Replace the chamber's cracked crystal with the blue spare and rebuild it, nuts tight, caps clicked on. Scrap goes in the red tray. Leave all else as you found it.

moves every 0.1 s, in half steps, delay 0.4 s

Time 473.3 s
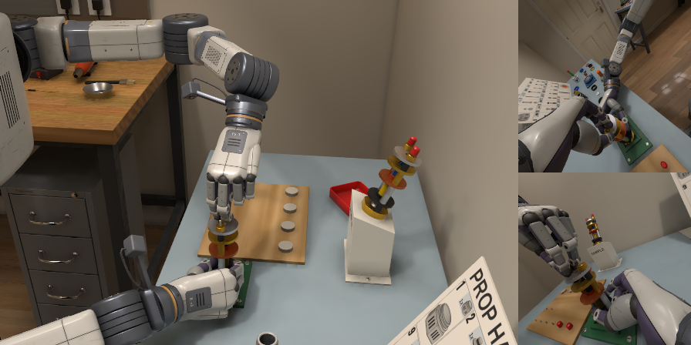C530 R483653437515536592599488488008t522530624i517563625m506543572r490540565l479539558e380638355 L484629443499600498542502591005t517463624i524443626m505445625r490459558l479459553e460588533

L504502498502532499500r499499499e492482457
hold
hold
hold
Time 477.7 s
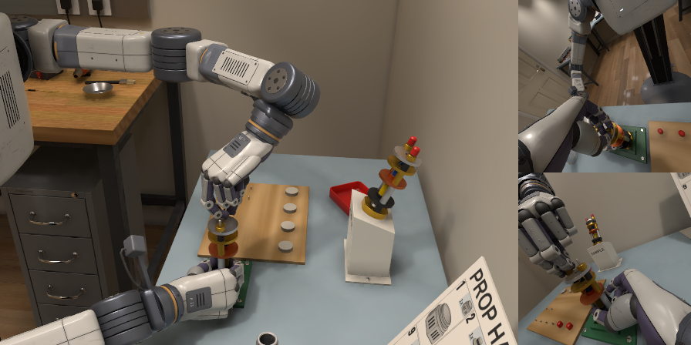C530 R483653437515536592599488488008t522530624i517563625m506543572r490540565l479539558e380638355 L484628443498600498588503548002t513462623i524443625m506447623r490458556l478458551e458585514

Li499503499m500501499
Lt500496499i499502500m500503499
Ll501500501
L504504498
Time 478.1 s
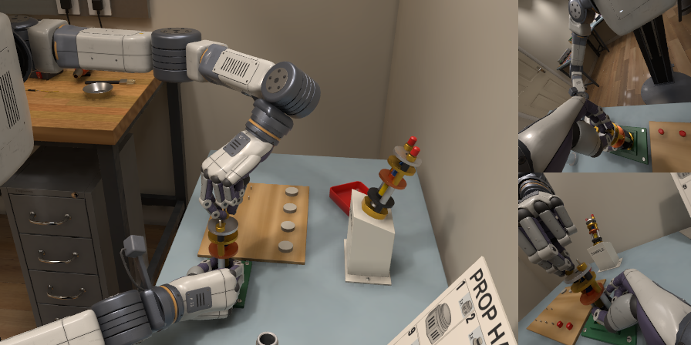C530 R483653437515536592599488488008t522530624i517563625m506543572r490540565l479539558e380638355 L484628443498600498588503547004t513463623i524445624m506442625r490459559l478459553e458585514

Li499503499
Lt501496499
hold
Lt501497500
Lt500499500i500501500
Lt500501500i500498500m500499500
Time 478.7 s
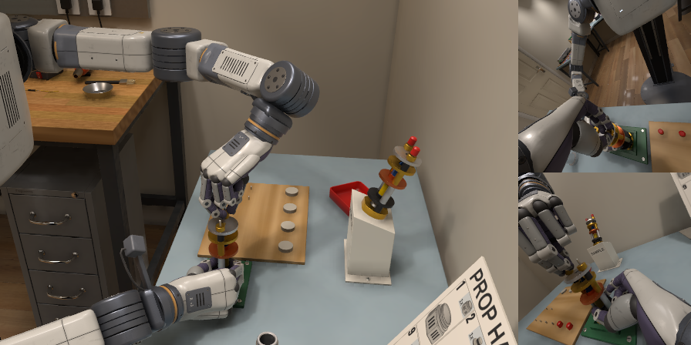C530 R483653437515536592599488488008t522530624i517563625m506543572r490540565l479539558e380638355 L484627443498600498588503548003t513463624i523445625m506445624r490458561l479460555e458585514

Lt500503499i500496500m500496500
Lt500505500i500493500m500493500
Lt501508500i500491500m500493500r500500502l500500502
Lt501507501m500494501r500502503l500501503
Lt501503501r500502503l500501504
Lr500501503
L506498499t501499500
L507492501503500501500r500500502
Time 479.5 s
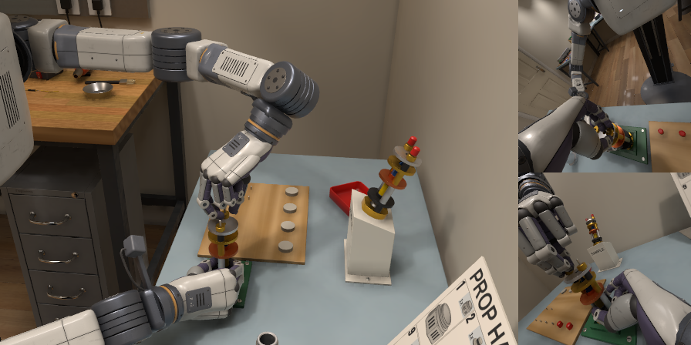C530 R483653437515536592599488488008t522530624i517563625m506543572r490540565l479539558e380638355 L484628443498600498588503548017t514469624i523437625m506438624r490458562l479460556e458585514

L505480502
L504472500r500500501
L503462501
L503460505e500468504
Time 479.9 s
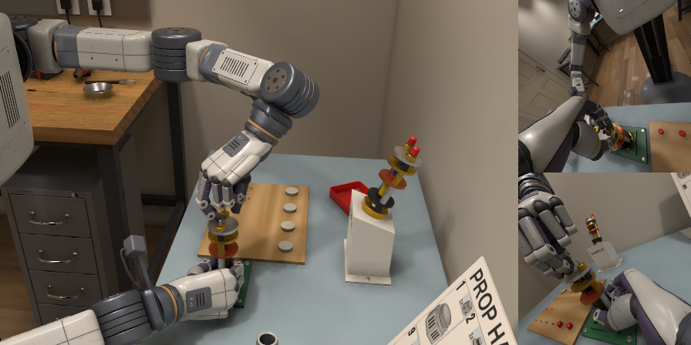C530 R483653437515536592599488488008t522530624i517563625m506543572r490540565l479539558e380638355 L484627443498600498588503548021t515471624i523435625m506436625r490460565l479461559e458585513

L503460510e499462512
L502466513e502468513
L502474513
L502484513
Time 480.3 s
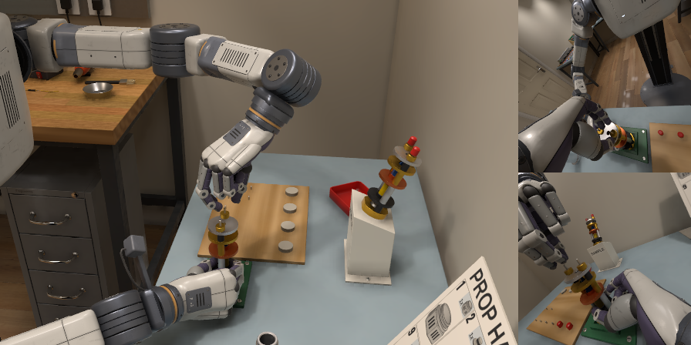C530 R483653437515536592599488488008t522530624i517563625m506543572r490540565l479539558e380638355 L484622443498600499588502548020t515471624i523435625m506436625r490460566l479461559e458582513

hold
hold
L505502497
hold
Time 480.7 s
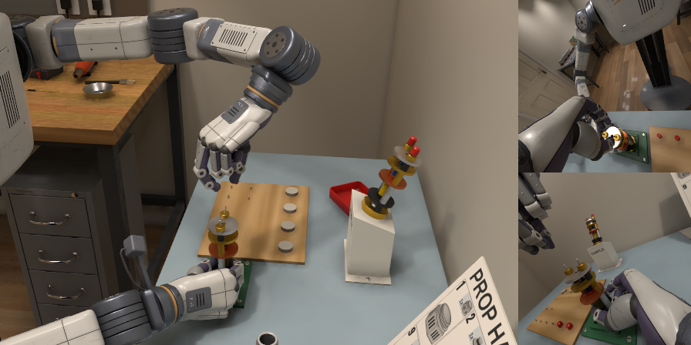C530 R483653437515536592599488488008t522530624i517563625m506543572r490540565l479539558e380638355 L483614446498600499588502548020t515471624i523435625m506436625r490460566l479461559e458576517

hold
Lt500502501i500498502m500501500
Lt500511502i499487503m499508494
Lt500526502i497473502m499521474
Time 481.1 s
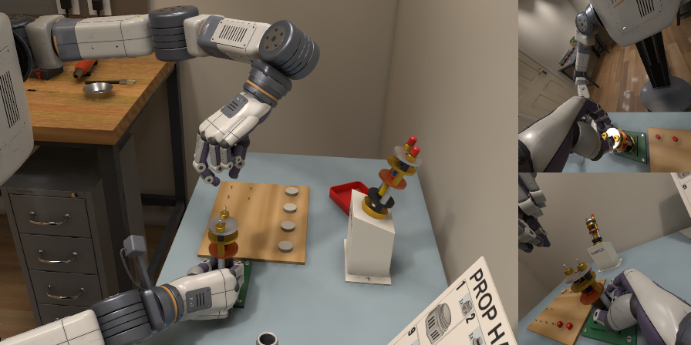C530 R483653437515536592599488488008t522530624i517563625m506543572r490540565l479539558e380638355 L483613447498600499588502548020t515471624i523435625m506436625r490460566l479461559e458576517

Lt500535499i493466498m500521458
Lt500531497i493472496m501511460
Lm501502478
Lm500500492
Lm500499495
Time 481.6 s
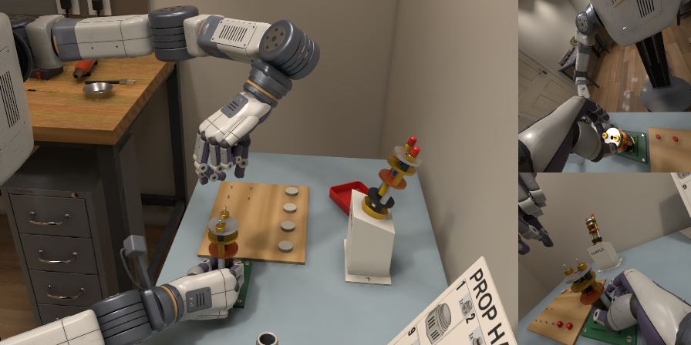C530 R483653437515536592599488488008t522530624i517563625m506543572r490540565l479539558e380638355 L483613447498600499588502548046t515493626i521409628m505456600r490460566l479461559e458576517

Lt501500500i499501500m500499496
L504504500502496499500t500489501i499512501
L504504503502492499500t500487501
L504506507500484500500t500486501i500511500
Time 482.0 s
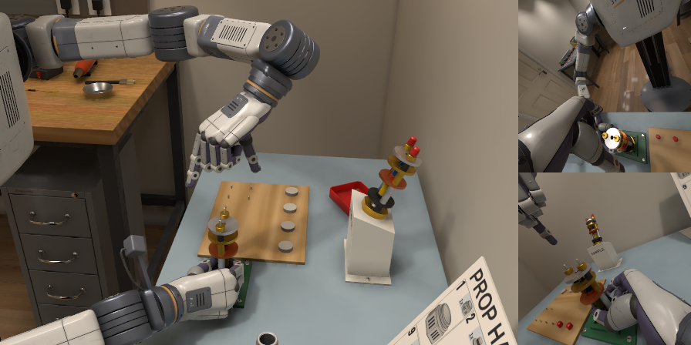C530 R483653437515536592599488488008t522530624i517563625m506543572r490540565l479539558e380638355 L483613447498600499588502548070t515512623i516396624m506457577r490460566l479461559e458576517

L503508510498474501500t500488500i500510500
L503512514498460501500t500488500i500511500
L501514520501448502500t500488500i500511500e505502585
L501520524501436502500t500489500i500510500e498496602
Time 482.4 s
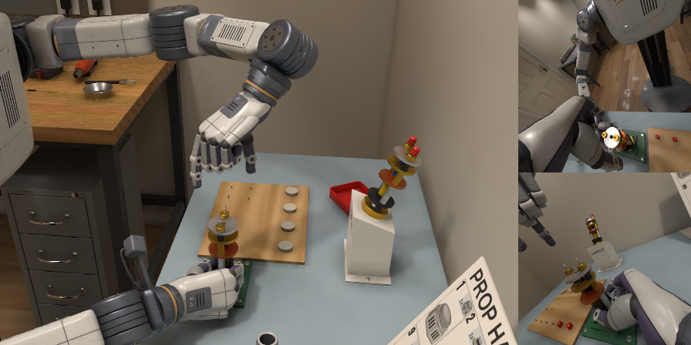C530 R483653437515536592599488488008t522530624i517563625m506543572r490540565l479539558e380638355 L483613447499600500585501552052t515499624i515408625m506456574r490460566l479461559e459576520

L498522528500426500500t500490500i500512500e492492612
L498526530498420501500t500491500i500512500e484490614
L498526532498414501500t500491500i500508500e477480606
L498530532498412501500t500491500i500507500e472466591
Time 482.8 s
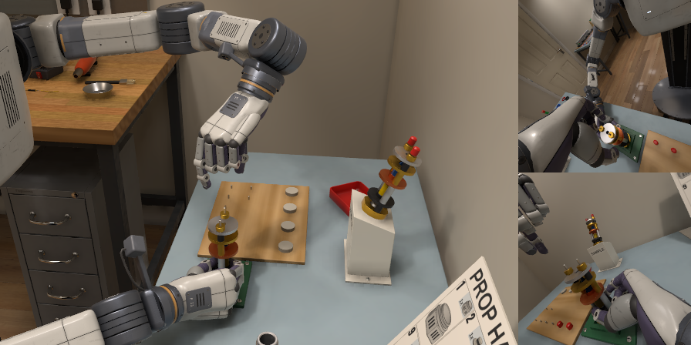C530 R483653437515536592599488488008t522530624i517563625m506543572r490540565l479539558e380638355 L482616451499600500563501578032t515485625i515421626m506456574r490460566l479461559e460576536

L498530530500410500500t500498499i500506499e468450574
L497532529498416501500t500493498i501512497m500500498r500500498l500500498e467434550
L497530526498422501500t500498499i500504499m500499500r499500500l500500501e468422525
L497532524498428501500t501492499i501506499m500500499r500500498l500500499e472426507
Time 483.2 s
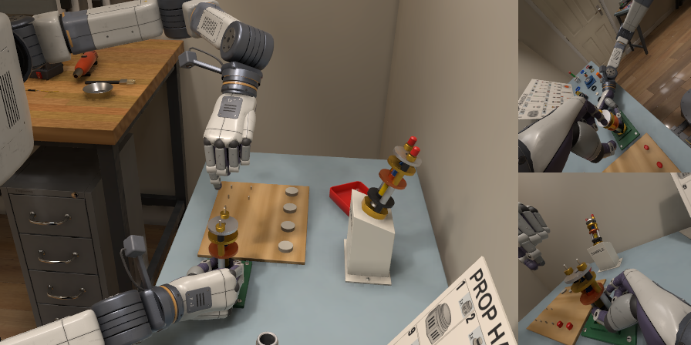C530 R483653437515536592599488488008t522530624i517563625m506543572r490540565l479539558e380638355 L481621457500600499510501599015t515475625i515432626m506457574r490460566l479461559e456572556

L497534524501430502500t500503501i499495501m500500501r500500501l500500501e485458501
L498536523501432502500t500498500i500501500r500499500e500504504
L501540524500426500500t499503501i499494501r500500501e511526499
L502548526500420500500e516526483
